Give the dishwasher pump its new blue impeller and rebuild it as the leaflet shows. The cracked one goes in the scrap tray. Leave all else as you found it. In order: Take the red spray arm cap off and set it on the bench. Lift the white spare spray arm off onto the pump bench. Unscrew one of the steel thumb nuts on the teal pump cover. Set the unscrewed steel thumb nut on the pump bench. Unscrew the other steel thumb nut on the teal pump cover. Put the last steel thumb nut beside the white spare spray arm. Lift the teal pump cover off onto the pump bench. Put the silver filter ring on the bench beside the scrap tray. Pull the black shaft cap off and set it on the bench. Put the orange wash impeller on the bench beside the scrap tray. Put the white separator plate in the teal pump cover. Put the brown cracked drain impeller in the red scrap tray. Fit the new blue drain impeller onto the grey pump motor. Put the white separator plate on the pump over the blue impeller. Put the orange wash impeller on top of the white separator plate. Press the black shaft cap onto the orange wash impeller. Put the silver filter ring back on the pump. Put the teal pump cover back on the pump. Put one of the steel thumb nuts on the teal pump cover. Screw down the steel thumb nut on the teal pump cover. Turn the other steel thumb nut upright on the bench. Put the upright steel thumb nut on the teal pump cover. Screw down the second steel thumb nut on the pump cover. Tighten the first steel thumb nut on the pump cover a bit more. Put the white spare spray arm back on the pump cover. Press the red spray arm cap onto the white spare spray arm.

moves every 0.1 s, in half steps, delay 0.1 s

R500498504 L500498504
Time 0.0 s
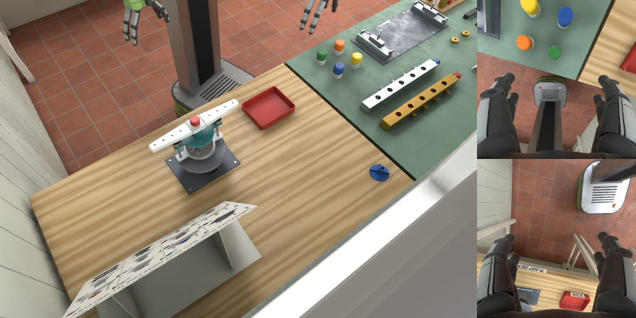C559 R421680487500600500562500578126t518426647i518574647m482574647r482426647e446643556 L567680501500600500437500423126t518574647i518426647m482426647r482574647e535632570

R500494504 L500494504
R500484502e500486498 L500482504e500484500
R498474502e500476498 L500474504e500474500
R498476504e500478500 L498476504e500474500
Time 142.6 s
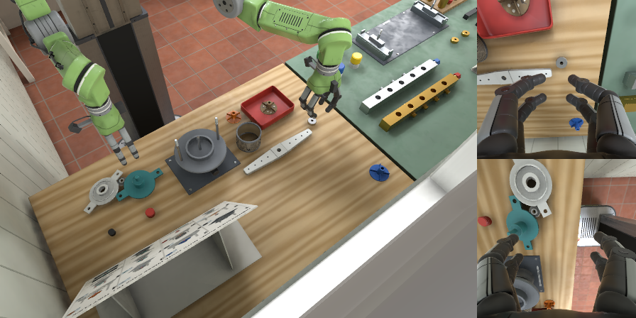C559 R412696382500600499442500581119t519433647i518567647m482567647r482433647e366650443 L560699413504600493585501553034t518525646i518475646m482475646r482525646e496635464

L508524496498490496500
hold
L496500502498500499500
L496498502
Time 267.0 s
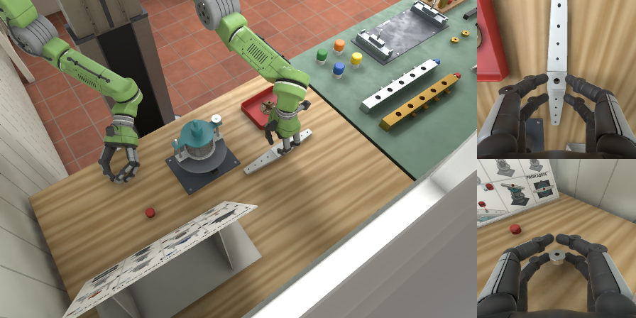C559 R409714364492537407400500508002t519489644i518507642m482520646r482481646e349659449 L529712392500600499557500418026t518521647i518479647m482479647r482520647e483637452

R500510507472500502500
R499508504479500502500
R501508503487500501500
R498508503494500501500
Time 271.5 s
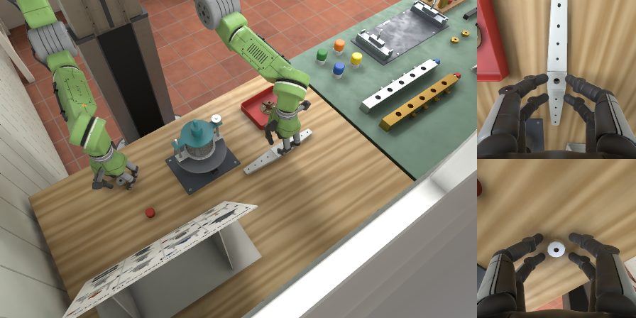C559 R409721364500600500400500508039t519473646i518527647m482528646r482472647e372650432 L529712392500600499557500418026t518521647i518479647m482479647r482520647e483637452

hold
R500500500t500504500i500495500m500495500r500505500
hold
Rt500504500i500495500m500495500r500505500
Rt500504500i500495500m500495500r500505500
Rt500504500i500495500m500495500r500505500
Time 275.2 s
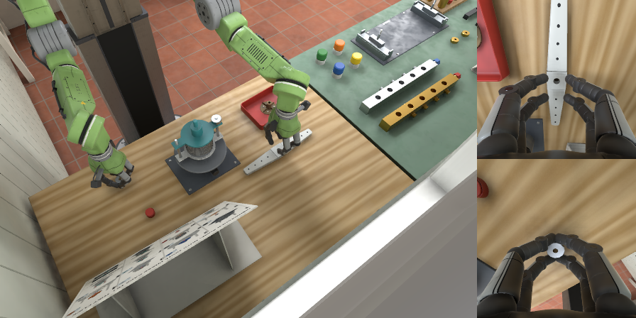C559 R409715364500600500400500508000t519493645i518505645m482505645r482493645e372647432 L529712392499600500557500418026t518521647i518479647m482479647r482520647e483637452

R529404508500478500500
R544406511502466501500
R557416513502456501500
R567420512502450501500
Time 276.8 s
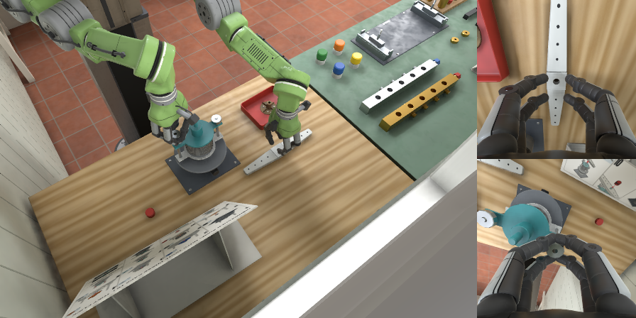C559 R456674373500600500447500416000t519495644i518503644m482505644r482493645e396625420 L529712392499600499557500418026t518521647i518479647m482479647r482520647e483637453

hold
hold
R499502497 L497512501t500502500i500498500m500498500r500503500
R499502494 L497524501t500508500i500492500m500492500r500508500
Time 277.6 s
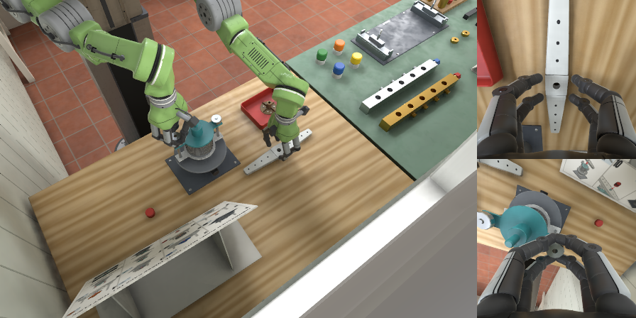C559 R456676372500600500446500416000t519495644i518503644m482505644r482493645e396626419 L529719392499600500557500418051t518534647i518467647m482467647r482533647e484637451

R499502504 L498510503
R499504504
R497502501 L498498503
R494502498
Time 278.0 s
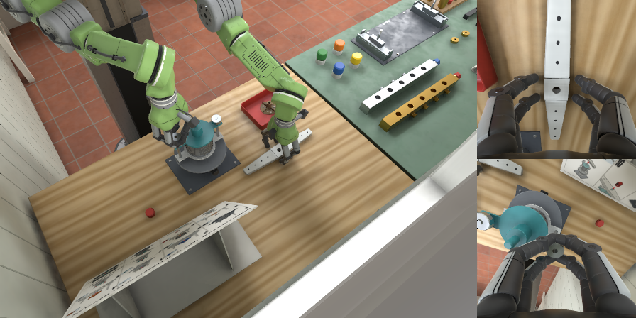C559 R456676372500600500446500416000t519495644i518502644m482505644r482493645e396627419 L529721392499600500557500418056t518536647i518464647m482465647r482536647e484637451

R497502498
R500500500
R499500504
R495500507
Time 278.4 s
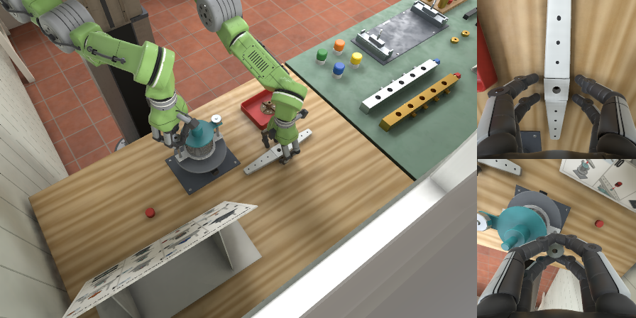C559 R456677372500600500446500416000t520495644i518503644m482503644r482493645e396627419 L529721392499600499557500418056t518536647i518464647m482465647r482536647e484637451

R497502505
R499502502
R498502499
hold
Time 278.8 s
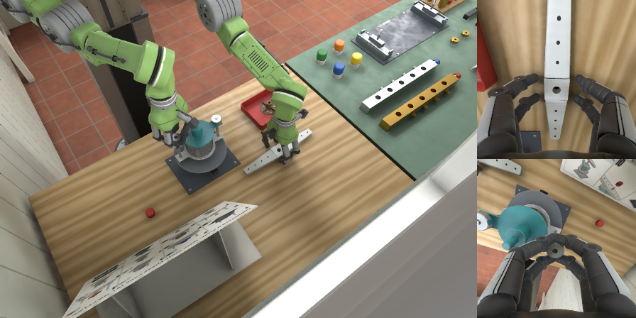C559 R456677372500600500446500416000t520495644i518503644m482503644r482493645e396627419 L529721392500600499557500418056t518536647i518464647m482465647r482536647e484637451

hold
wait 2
L497498501
R499502502
hold
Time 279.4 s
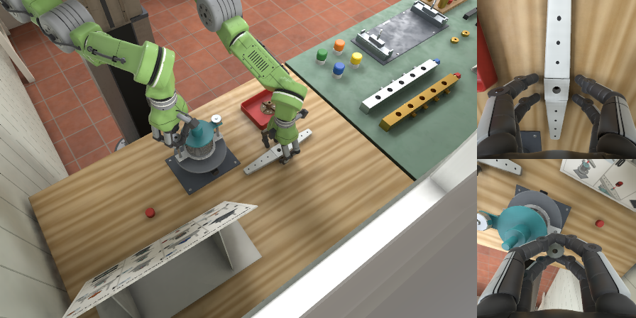C559 R456677372500600500446500416000t520495644i518502644m482503644r482493645e396627419 L529721392499600499557500418056t518536647i518464647m482465647r482536647e484637451

hold
R497508501498504499500
R497514501498508499500
R497516501500510500500
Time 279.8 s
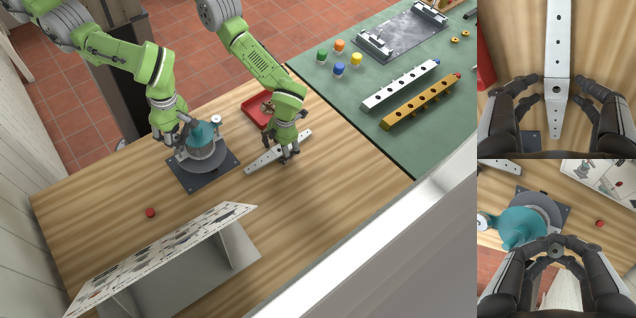C559 R456677372501600500445500417000t520495644i518502644m482503644r482494645e396627419 L528721392500600499557500418056t518536647i518464647m482465647r482536647e484637451

R496518499502522501500
R496518499502560501500
R493518500502598501500
R492516502502618501500
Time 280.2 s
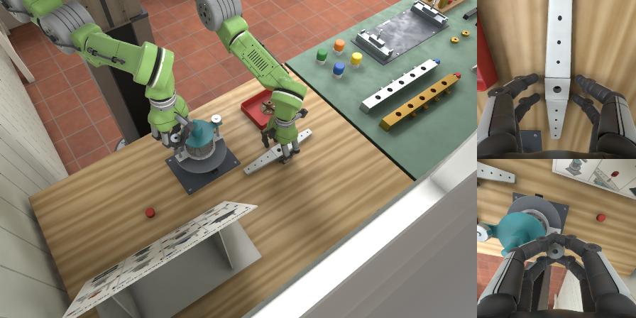C559 R456677372501600500422501437000t520495644i518502643m482503643r482495644e396630418 L528721392500600499557500418056t518536647i518464647m482465647r482536647e484637450

R491516503502624501500
R491516506500624500500
R491516506501622503500
R493516507502622501500
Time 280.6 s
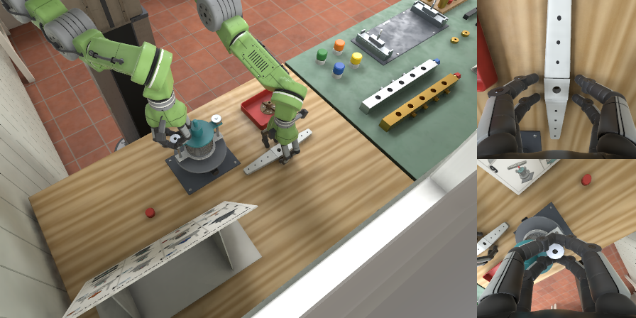C559 R456678372502600499402502520000t520495644i518502643m482503643r482495644e396634419 L528721392500600499557500418056t518536647i518464647m482465647r482536647e484637451

R494516508502622501500
R494516508502624501500
R497516508503624502500
R498516506503624502500e507518497
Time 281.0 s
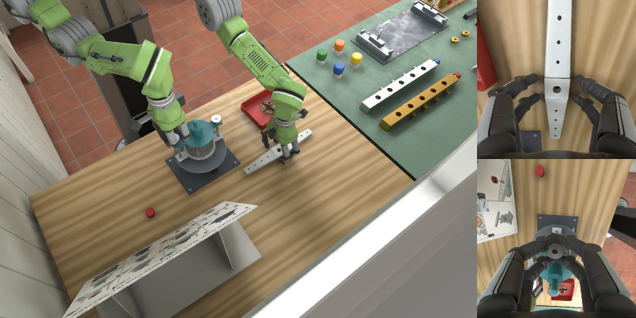C559 R456678372501600499454502589000t520495644i518501643m482503643r482495644e397639419 L528721392500600499557500418056t518536647i518464647m482465647r482536647e484637451

R498516506502624501500e504510498
R498516506502622501500e503506499
R501508503502622501500e504504498
R499498502500624500500e505500496
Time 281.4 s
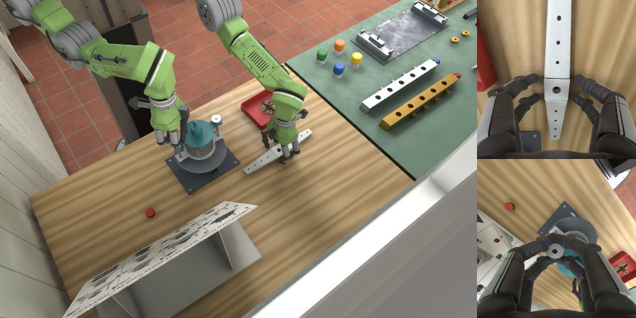C559 R456680373500600500529500596000t520495644i518502643m482503643r482495644e397640419 L529721392499600499558500418056t518536647i518464647m482465647r482536647e484637451

R499498502500622500500e506500495
R501498503500622500500e506498495
R502498501500620500500e505498496
R502498501500622500500e506500495
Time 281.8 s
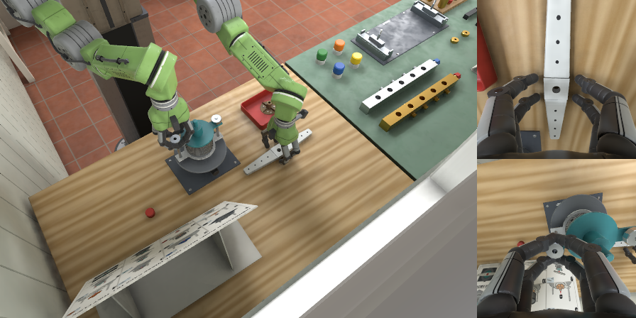C559 R456680373500600500597501526000t520495644i518502643m482503643r482495644e398640418 L528721392500600499557500418056t518536647i518464647m482465647r482536647e484638451

R502498501501622498500e506500495
R502498501501622498500e503498495
R501498498500622500500
R501498498500620500500e507504493
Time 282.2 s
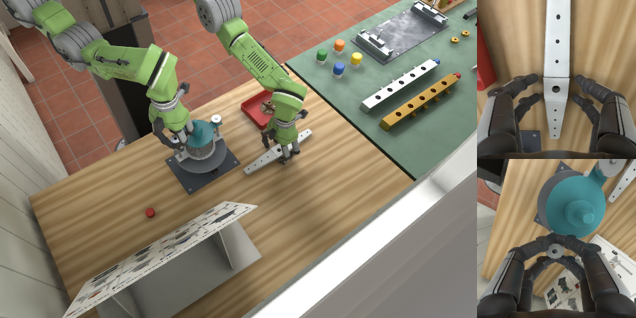C559 R456680372500600500581500441000t520495644i518501643m482503643r482495644e398641418 L528721391500600499557500418056t518536647i518464647m482465647r482536647e484638451

R501498498498612499500
R503496499498572499500
hold
hold
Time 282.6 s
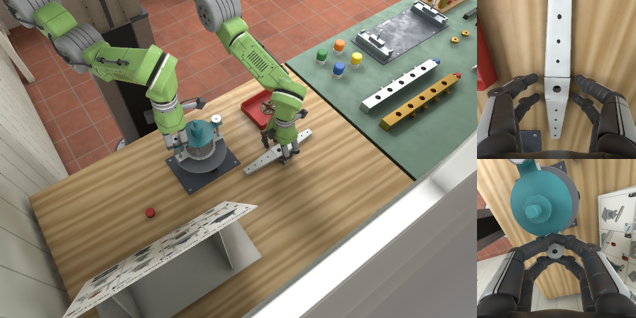C559 R456680372500600500528500404000t520495644i518501643m482503643r482494645e399642417 L528721392500600499557500418056t518536647i518464647m482465647r482536647e484638451

hold
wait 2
L502500501
L503500502
hold
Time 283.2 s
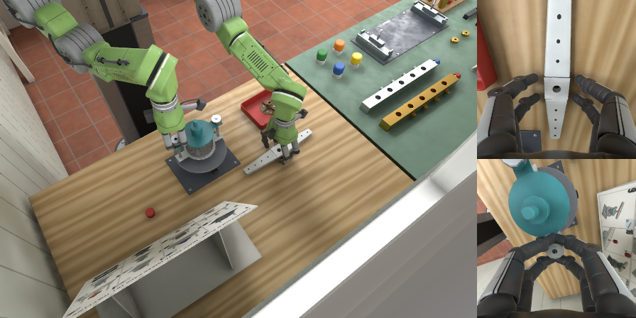C559 R456680372500600500528500404000t520495644i518501643m482503643r482494645e399642417 L528721391500600499557500418056t518536647i518464647m482465647r482536647e484637450

hold
hold
R502496501t499506497i500490495m500489495r500513494
R498496503t499499500i500501499m500499499r500504498
Rt499491502i500512502m500511502r500492501
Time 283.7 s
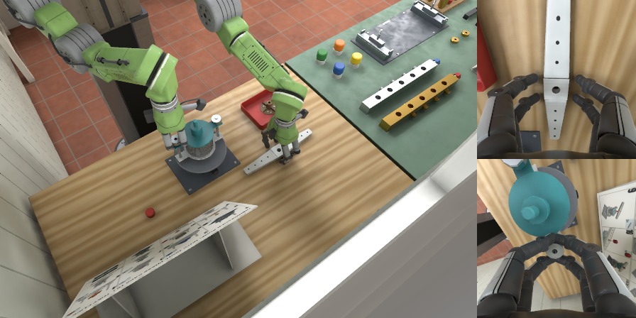C559 R456680372500600500528500404000t520495644i518501644m482503644r482494645e398642417 L529721392500600499557500418056t518536647i518464647m482465647r482536647e484637451

R495498504500496500500t499488503i500515503m500515503r500488502
R495498504500494500500t499488503i500516503m500516503r500488502
R496498502500494500500t499492501i500511502m500511502r500490501
R497498501500492500500t499498500i500504501m500503501r500497501
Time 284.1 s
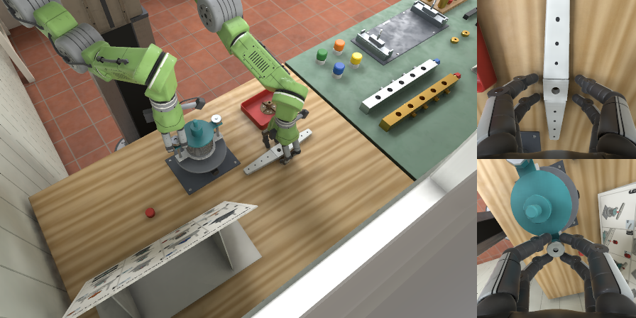C559 R455680373500600500531500405018t519482647i518517646m482517646r482483646e398642418 L529721392499600500557500418056t518536647i518464647m482465647r482536647e484637451

R497498501500482500500t500501500i500499500m500499500
R497498501500442500500t500502500i500498500r500502500
R499498502500402500500e496480502 Le502498497
R498500503500384500500
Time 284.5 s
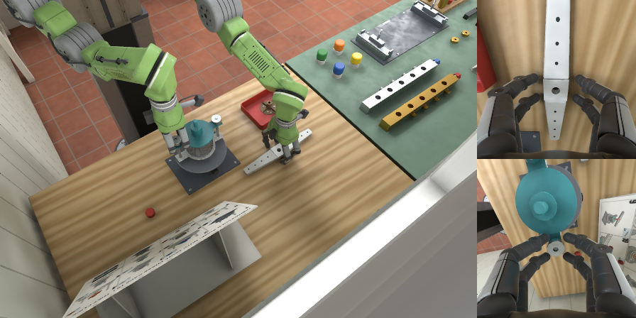C559 R455680372500600500549500413020t519482647i518518647m482518647r482481647e398641418 L529721392499600500557500418056t518536647i518464647m482465647r482536647e484637451

R498500503500380500500
R497500501500378500500
R497498501500378500500
R497498501500378500500
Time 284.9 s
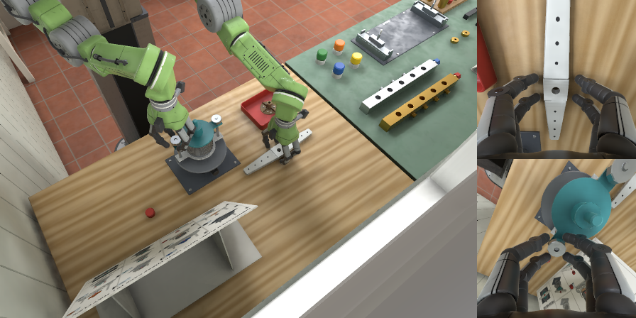C559 R455680372500600500600500493019t518482647i518517647m482518647r482482647e396636419 L529721392499600499557500418056t518536647i518464647m482465647r482536647e484637451

R499498502500380500500
R499498502500378500500
R498498503500378500500
R497498501500378500500
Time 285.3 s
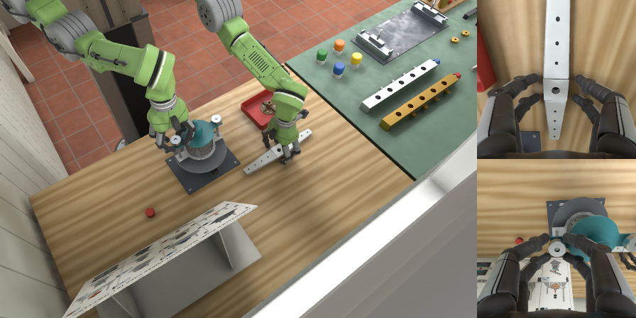C559 R456680372500600500568500573019t518482647i518517647m482518647r482482647e396632420 L529721392499600500557500418056t518536647i518464647m482465647r482536647e484637451

R497498501500378500500
R499500502500380500500
R499498502500380500500
R499498502500378500500
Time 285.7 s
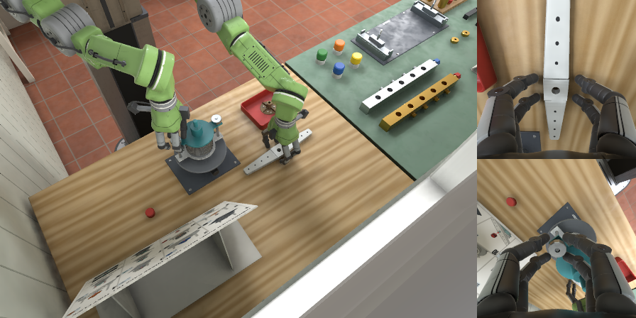C559 R456680372500600500487500599019t518482647i518517647m482518647r482482647e395628420 L529721392499600500557500418056t518536647i518464647m482465647r482536647e484637451

R497498501498378499500
R496498502498378499500
R496498502500380500500e501498498
R499500502500380500500 Li500500499
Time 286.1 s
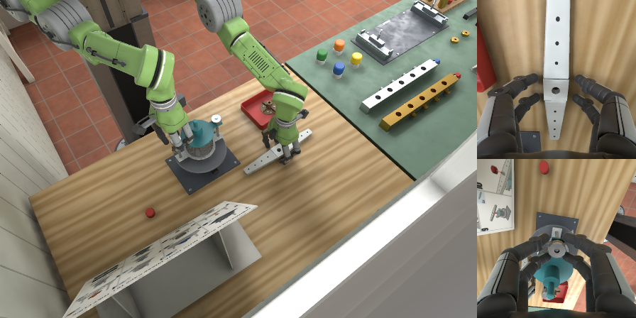C559 R456680373500600500414500552019t518482647i518517647m482518647r482482647e395626420 L529721392499600500557500418056t518536647i518464647m482465647r482536647e484638451

R499498502500378500500e502502497
R499498502500378500500 Le503492495
R497500501500378500500e502502497
R497498501500378500500e502508497 Li500500501e503492495
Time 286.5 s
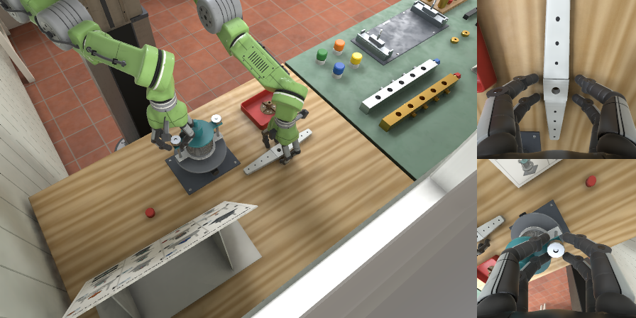C559 R456679373500600500406500466019t518482647i518517647m482518647r482482647e395625420 L529721392499600499557500418056t518536647i518464646m482465647r482536647e484638451

R496500502500386500500
R499496502498428499500
hold
R499498502500496500500
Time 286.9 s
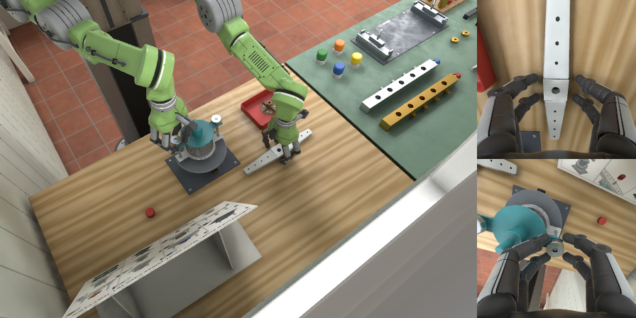C559 R455680373500600500446500416019t518482647i518517647m482518647r482482647e395625420 L529721392499600499557500418056t518536647i518464647m482464647r482536647e484638451

hold
hold
hold
R496500502
L496498502
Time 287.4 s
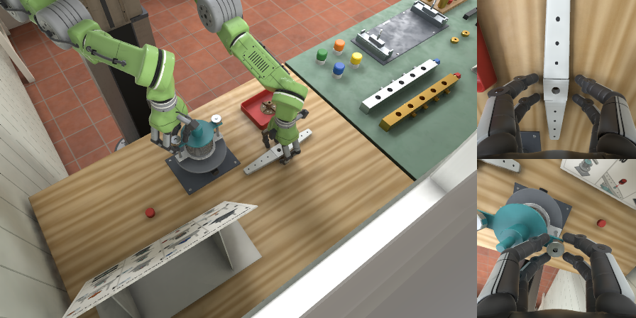C559 R455680373500600500446500416019t518482647i518517647m482518647r482482647e395625420 L529721392499600500557500418056t518536647i518464647m482464647r482536647e484638451

L494498501
hold
hold
L498498503
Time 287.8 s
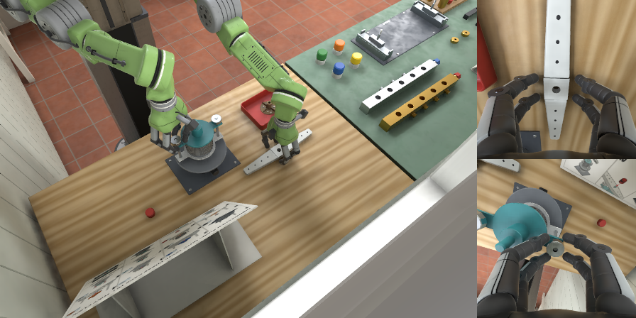C559 R455680373500600500446500416019t518482647i518517647m482518647r482482647e395625420 L528721392499600500557500418056t518536647i518464647m482464647r482536647e484638451

Li500500499
Rt500505500i500495500m500495500r500505500
R499498502500504500500
R499498502500506500500t500505500i500494500m500495500r500505500
R499498502500506500500t500505500i500494500m500494500r500506500 Li500500501
R497500501500506500500t500505500i500494500m500495500r500506500
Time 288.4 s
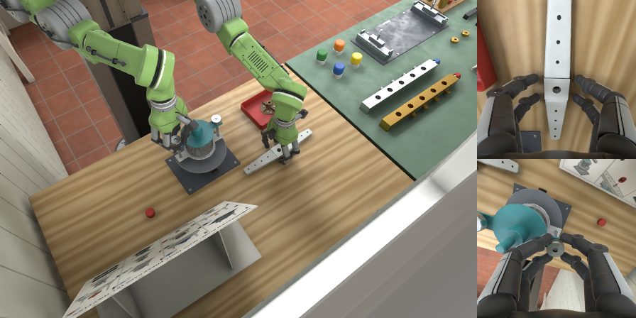C559 R455680373500600500444500417009t518488647i518512647m482513647r482487647e395625420 L528721392499600499557500418056t518536647i518464646m482464647r482536647e484638451

R497500501500508500500t500506500i500494500m500494500r500506500
R497500501500536500500t500506499i500494499m500494499r500507499
R497500501500580500500t500504498i500494498m500495498r500507497
R497500501500610500500t500510496i500486494m500487494r500515494
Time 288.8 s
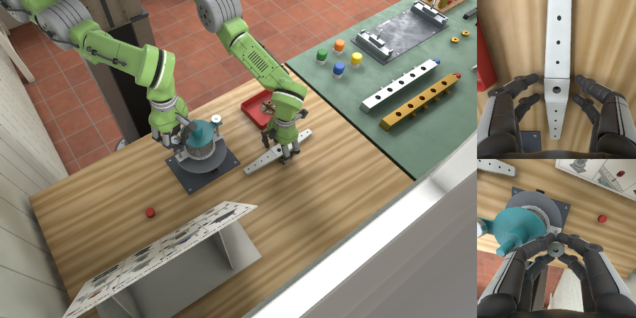C559 R456680373500600500429500430000t519492647i518508647m482508647r482491648e395627420 L528721392499600499557500418056t518536647i518464647m482464647r482536647e484638451

R497500501498620499500t500515493i500480490m500480490r500521490
R497498501498620499500t499516493i500479489m500479490r500522489
R497498501500620500500t499514493m500480490
R498498499500622500500t499514493
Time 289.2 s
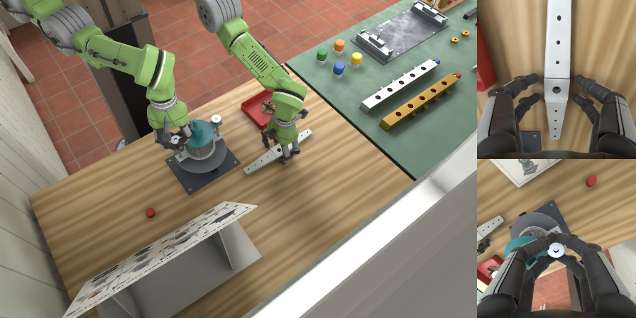C559 R456680373500600500400500509000t519494647i518506647m482505646r482495646e395632420 L529721392499600499557500418056t518536647i518464647m482464647r482536647e484638451

R498498499500622500500
R497498498500622500500
R497496498500622500500 Li500500499
R497498498500622500500
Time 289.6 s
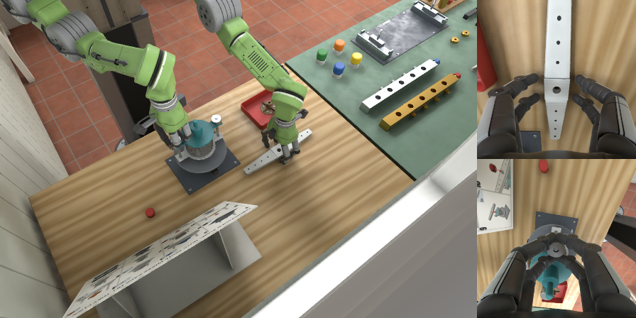C559 R456680373500600500445500583000t519494647i518506647m482505646r482496646e396636419 L529721392499600499557500418056t518536647i518464647m482464647r482536647e484638451

R497498498498622499500
R497498498500622500500
R496498499500622500500
R496498499500622500500e505506493 Li500500501
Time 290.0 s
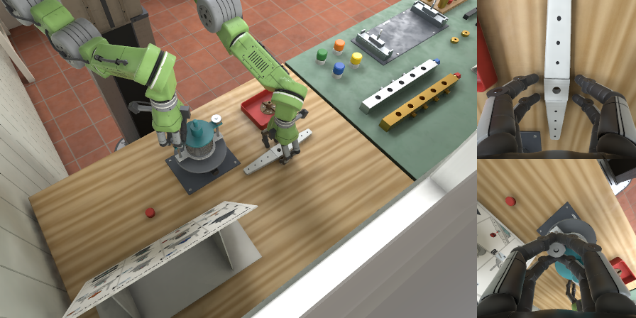C559 R456680372500600500530500595000t519494647i518506647m482505646r482496646e397641418 L529721392499600499557500418056t518536647i518464646m482464647r482536647e484638451

R496498499500622500500e502498497
R496498499500620500500e503500495
R496498499500622500500e503500495
R496496499500622500500e502498497
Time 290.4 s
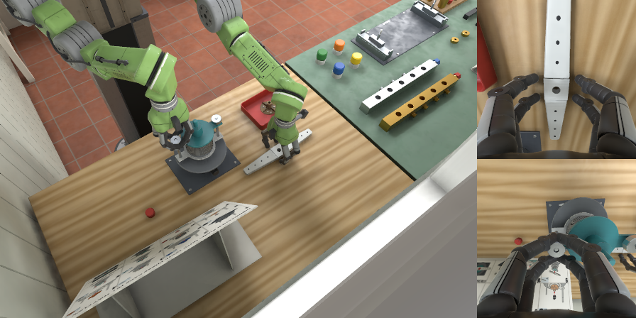C559 R456680372500600500593500537000t520496646i518505646m482505646r482496646e398641418 L529721392499600499557500418056t518536647i518464647m482464647r482536647e484638451

R496496499498620499500e501496498
R496496499498620499500e502500497
R496496499500622500500e503500495
R496496499500622500500e503498495
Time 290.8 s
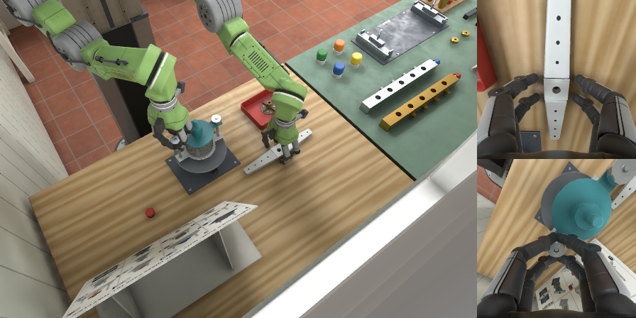C559 R455680372500600500587500451000t520496646i518505646m482505646r482496646e397641418 L529721392499600500557500418056t518536647i518464647m482464647r482536647e484638451

R496496499500622500500
R496496499498596499500 Li500499500
R496496499498548499500 Li500499499
hold
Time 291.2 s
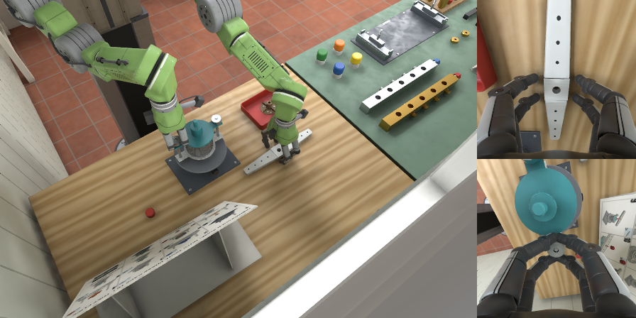C559 R455680373500600500530500405000t520496646i518505646m482504646r482496646e398643418 L529721392499600500557500418056t518536647i518464647m482464647r482536647e484638451

hold
R497496501500498500500
R497496501500496500500t499507496i500487493m500489494r500511494 Li500500501
R497496501500494500500t499496499i500501498m500502499r500498499
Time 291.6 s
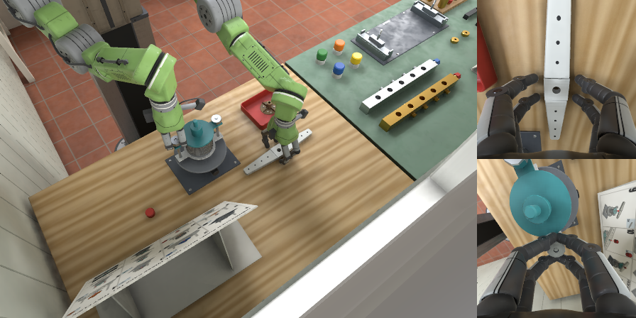C559 R455680373500600500528500404000t520496646i518505646m482504646r482496646e398643418 L529721392499600499557500418057t518536647i518464646m482464647r482536647e484638451

R497496501500492500500t499489501i500510500m500511501r500489501
R496496502500490500500t499489501i500511500m500513501r500488501 Li500501500
R496496502500482500500t499490501i500512501m500513501r500489501
R496500502500444500500i500509500m500506500e497484501 Le502498497
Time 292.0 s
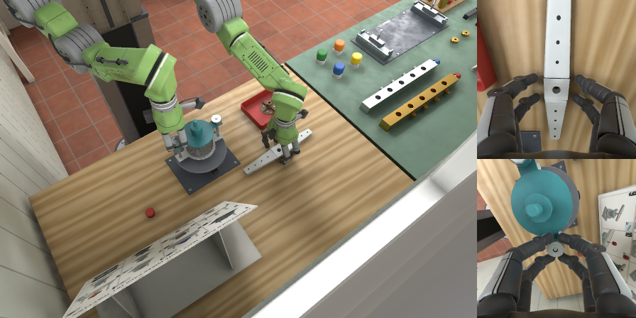C559 R455680373500600500535500406013t519485647i518514646m482514646r482486647e398642418 L528721392499600500557500418057t518536647i518464647m482464647r482536647e484638451

R497500501500404500500t499500500i500503500m500501500r500499500
R499500502500382500500i500499500
R499498502500378500500t500502500
R498498503500380500500i500498500m500499500r500501500
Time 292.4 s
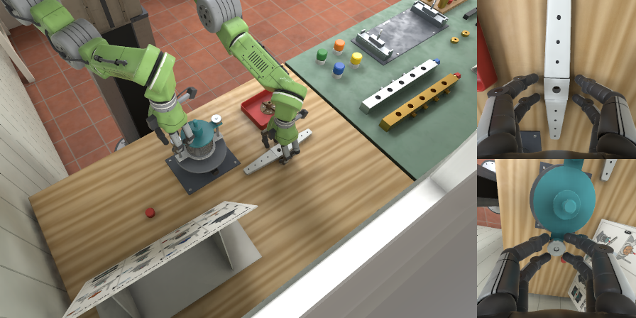C559 R455680372500600500587500450019t518483647i518518646m482517646r482483647e397638419 L528721392499600499557500418056t518536647i518464647m482464647r482536647e484638451

R499498502500380500500
R497498501500378500500
R497498501500378500500
R497500501500378500500
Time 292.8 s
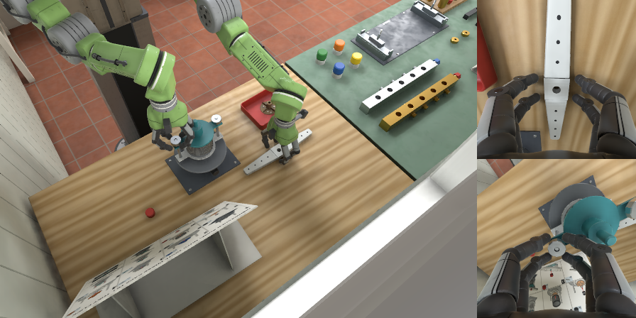C559 R455680372500600500593500536017t518484647i518517646m482516646r482484647e396634419 L528721392499600499557500418056t518536647i518464647m482464647r482536647e484638451

R498500503500378500500
R498498503500378500500
R499498502500378500500
R499498502500378500500
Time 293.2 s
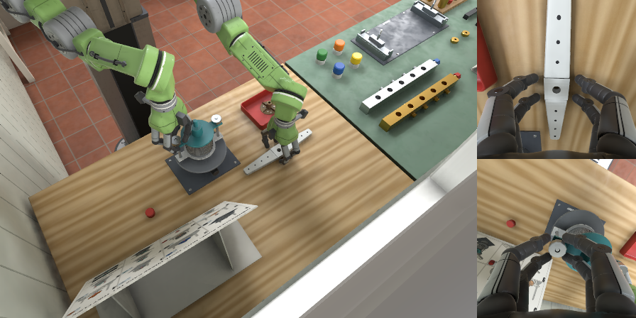C559 R456680372500600500530500595017t518484647i518517646m482516646r482484647e395630420 L528721392499600499557500418056t518536647i518464647m482464647r482536647e484638451

R497498501498380499500
R497498501498378499500
R497498501500380500500
R498498503500378500500
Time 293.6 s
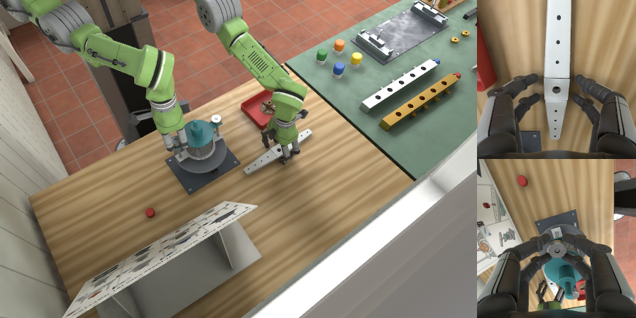C559 R456680372500600499445501583017t518484647i518517646m482516646r482484647e395627420 L528721392499600499557500418056t518536647i518464647m482464647r482536647e484638451

R498498503500380500500e501496498
R498500503500378500500
R499498502500378500500e502502497
R499498502500378500500 Le505490493
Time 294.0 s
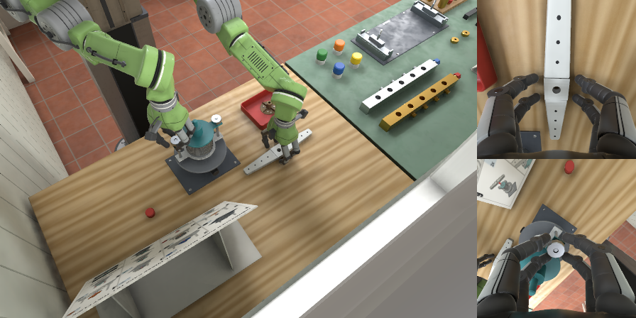C559 R456680373500600500400500510017t518484647i518517646m482516646r482484647e395626420 L528721392500600499557500418056t518536647i518464647m482464647r482536647e484639451

R497498501500380500500e502504497
R497498501498380499500e502510497 Le505492493
R497502501500386500500
R499498502500426500500e502498497
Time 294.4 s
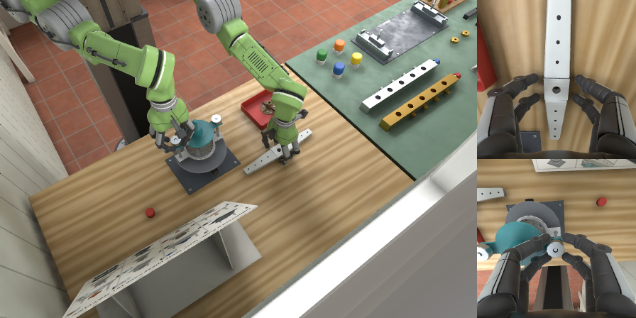C559 R455680373500600500429500429017t518484647i518517646m482516646r482484647e395626420 L528721392499600500557500418056t518536647i518464647m482464647r482536647e484638451

hold
hold
hold
Rt500503500i500498500m500498500r500503500
